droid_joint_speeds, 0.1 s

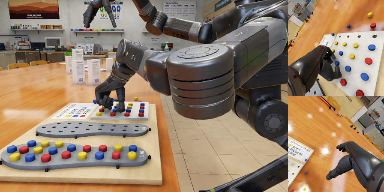R joints 112 27 -64 86 -113 102 -129, 582 -118 324, 0 0 -100, 100 0 0, 96, tips 15 -12 123, 21 106 124, 4 106 125, -13 107 122, -28 104 102. L joints 74 46 -71 116 57 -65 30, 490 104 19, 0 1 -100, -78 63 1, 15, tips 17 -25 106, 17 -68 108, 6 -43 74, -10 -40 66, -22 -39 59. Torso joints 181. Camera 345 770 230, 6 -97 -22, -100 -6 1

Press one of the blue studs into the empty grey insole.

[0.00, 0.00, 0.00, 0.00, 0.00, 0.00, 0.00, 0.00, 0.000, 0.000, 0.000, 0.000, 0.000, 0.000, 0.000, 0.000, 0.000, 0.000, 0.000, 0.000, 0.000, 0.000, 0.000, -0.01, -0.01, -0.01, -0.01, -0.02, 0.01, 0.00, 0.84, 0.000, 0.000, 0.000, 0.000, 0.000, 0.000, 0.000, 0.000, 0.000, 0.000, 0.000, 0.000, 0.000, 0.000, 0.000, 0.000]
